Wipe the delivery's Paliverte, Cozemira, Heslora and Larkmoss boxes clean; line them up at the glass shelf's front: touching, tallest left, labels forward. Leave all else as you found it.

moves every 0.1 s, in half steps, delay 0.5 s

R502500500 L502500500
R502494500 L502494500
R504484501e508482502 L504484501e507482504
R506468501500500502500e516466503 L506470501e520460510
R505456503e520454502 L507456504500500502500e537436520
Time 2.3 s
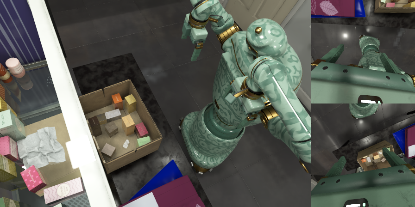C560 R555667417500600500524500403110e563638484 L587664344499600501475499597110e631642296

R504448503e523450498 L505448503e543426527
R502446502e523448497 L505444503500500502500e538432524
R500448500e521448498 L509444504499500504500e530440514
R500450500e519450498 L518440504499500506500e527448509
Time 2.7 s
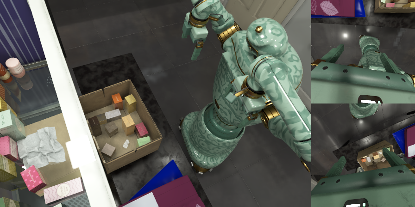C560 R555665417500600500524500403110e564637484 L587662344500600501475499597110e631641296

R502454500e515452497 L522442504e525450507
R502454500e515452497 L522440504499500504500e525450507
R500454500e515452497 L519442506499500504500e523450507
R498452500e515452497 L519440506497500505500e523448507
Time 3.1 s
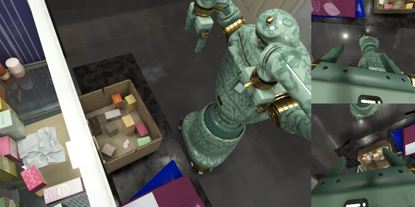C560 R556654417500600499524499403110e568626484 L588651345498600501475499597110e639627301

R500454500e515452497 L519442506e523450507
R500454500e513452496 L517444506499500504500e521450506
R498458500e511454496 L516446503499500504500e522452504
R498466500e506460499 L514456503e518456502
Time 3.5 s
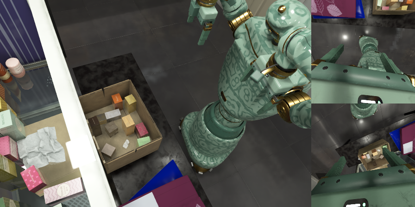C560 R556644417500600500524500403110e572616483 L592639346495600500475499597110e644615302

R498478500e504470501 L510472502500500502500e513468498
L504488501
hold
R498498500
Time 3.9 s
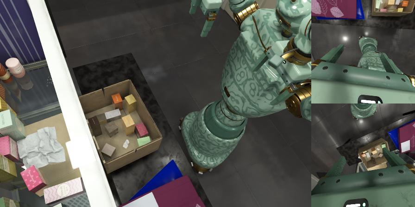C560 R556635417500600499524499403110e575605482 L596627347491600499475499597110e649605304

R500496500500500500500
hold
hold
R500502500
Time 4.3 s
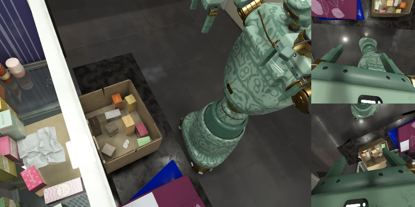C560 R556631417500600499524499403110e575599482 L598622347490600499475499597110e652598304

R497508495496500497500
R496516491493502494500
R493524486487502491500e482520509
R492532480484504489500e479524512
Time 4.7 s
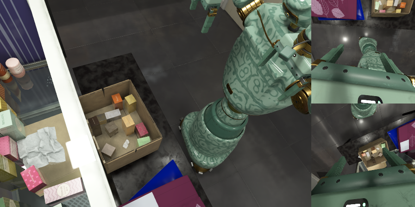C560 R555631417500600499524500403110e575599482 L598622347490600499475499597110e652598304

R493538474478506485500e472534517
R494544468475510483500e465544520
R497546463470512478500e465552523
R498546457465518471500e464560525
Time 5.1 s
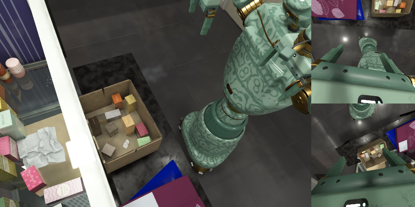C560 R555634416502600496523496403110e574601482 L598622347490600499475499597110e652598304

R502546451462524464500e464568527
R504540448459530459500e465578534
R504532448457536452500e468582536
R500522451457544442500e475588542
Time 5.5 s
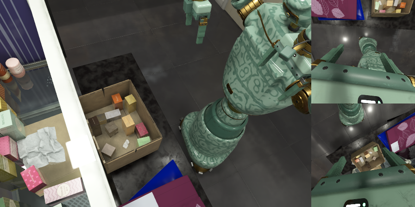C560 R553642410513597480517478404110e568608485 L598622347490600499475499597110e652598304

R491514453456550434500e481592543
R477506461458556426500e489596547
R463500472461560419500e496598548
R448500485463564411500e507596555
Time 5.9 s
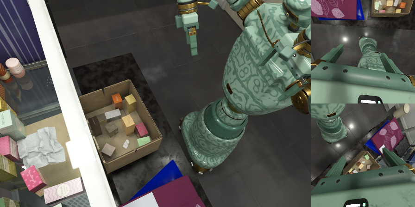C560 R553651399530582451490452413110e561621491 L597622347490600499475499597110e652598304

R430508502466568405500
R413522519469570402500
R400536539470570398500
R395558556472570398500
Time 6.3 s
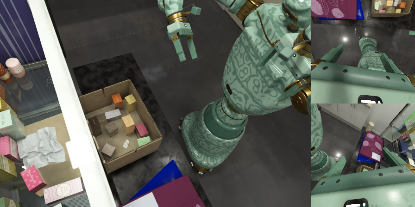C560 R550654390536545419437447443110e557639499 L597622347490600499475499597110e652598304

R395578575475570399500
R404598591477570402500
R418616604480570406500
R434630613483570411500e554544548
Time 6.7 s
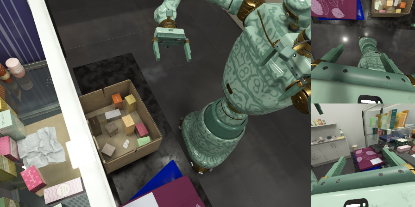C560 R534656392508506401400497491110e560657509 L598622347490600499475499597110e652598304

R454634619486568418500e551530543
R475634624488568426500e549522540
R495632624493564433500e548516536
R511622618495560442500
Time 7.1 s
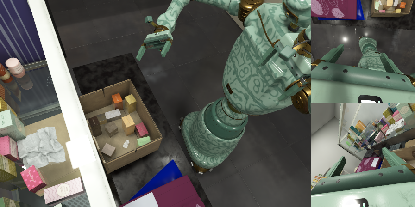C560 R513674408460499408430565530110e568672520 L598622347490600499475499597110e652598304

R523608611498554449500
R530594602501550455500
R535580591504544462500
R537566579506536471500
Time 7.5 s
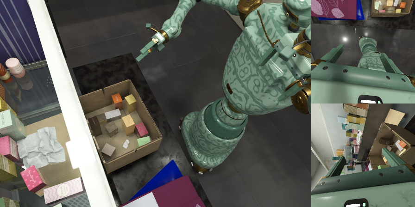C560 R505701433428524435495592540110e579679529 L598622347490600499475499597110e652598304

R534552564505530476500
R529538549504522482500e516502509
R522524535504516489500
R511512518504508493500
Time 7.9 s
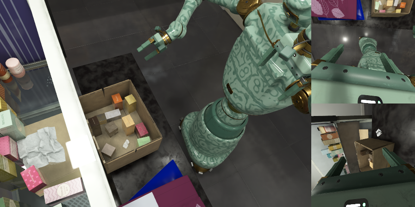C560 R510723455422550463540586531110e588679535 L598622347490600499475499597110e652598304

R503504507501504496500
hold
hold
hold
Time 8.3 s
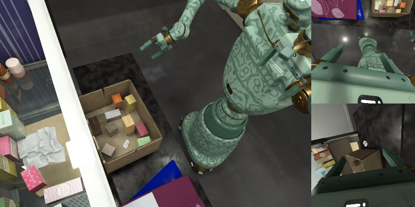C560 R517733467425563479558578523110e592679538 L598622347490600499475499597110e652598304

L500500502
L497502504502500500500
L494506507504498501500
L489512512508496500500
L482518519515494499500e485510493
L476522528518492500500e482512490
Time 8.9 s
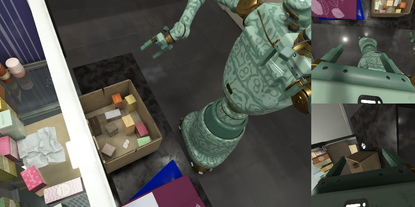C560 R517734468426565481561576522110e592679539 L598622347490600499475499597110e652598304

L474524536525490499500e478516487
R502498500 L473526543529488498500e473522484
L471530551536482495500e469526482
L471528562543478490500e467530481
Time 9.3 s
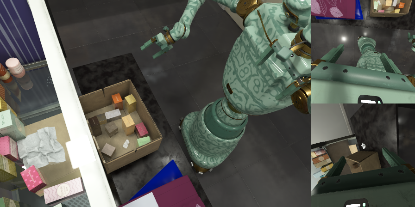C560 R517734468426564481561576522110e592679539 L596623348490600501474496596110e650599303

L471522572550472486500
L472514580557466481500
L473506582563460472500
L471494582569456463500
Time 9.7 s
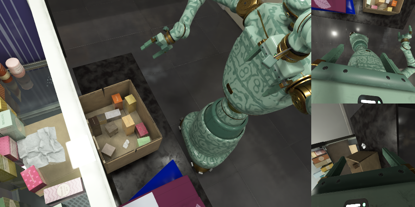C560 R518734468426565481561576522110e592679539 L591629356491598517467481592110e645602301

L468480579573450451500
L461468572577446440500
L454458558580442428500e472564476
L441454539582442419500e474570476
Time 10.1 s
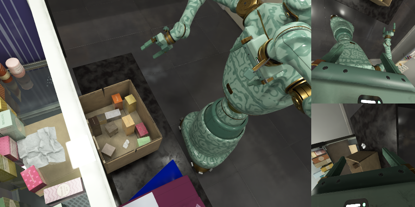C560 R518734468426565481561576522110e592679539 L585633370495588547447458573110e638609297

L427454518584442409500e480570478
L413462495586444399500e486570479
L404476472587446393500e489570482
L396498450588448389500e493570484
